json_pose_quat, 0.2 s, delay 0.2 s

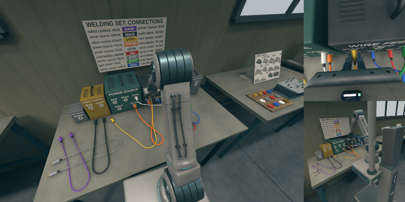R 640 -44 134, 51 3 -86, 5 -100 0, 15. Base. Camera 4 126 681, 71 -21 -67, -29 -96 0
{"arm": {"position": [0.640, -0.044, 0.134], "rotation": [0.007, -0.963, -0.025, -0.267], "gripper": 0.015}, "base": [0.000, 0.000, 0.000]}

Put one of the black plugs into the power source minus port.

{"arm": {"position": [0.639, -0.044, 0.135], "gripper": 0.029}}
